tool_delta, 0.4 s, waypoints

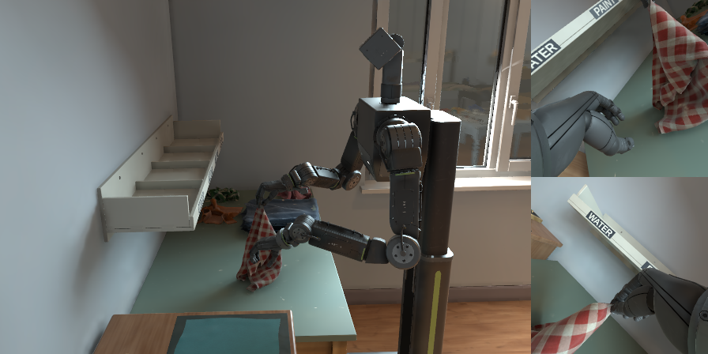R -34 617 1571, -52 84 -13, -82 -54 -19, 0, tips 12 36 105, 17 42 105, 4 38 105, -10 38 102, -23 40 92. L -24 726 1356, -24 96 11, 88 27 -40, 30, tips 13 -18 105, 18 -60 105, 3 -61 105, -10 -61 102, -23 -63 92. Base. Camera 867, -1 31 95, 100 2 0

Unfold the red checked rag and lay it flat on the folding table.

R503546445478504494500t502517494i500490496m500497499r500501500l500500500 L500500500500500501500t500500500i500499500l499500500 B500500500
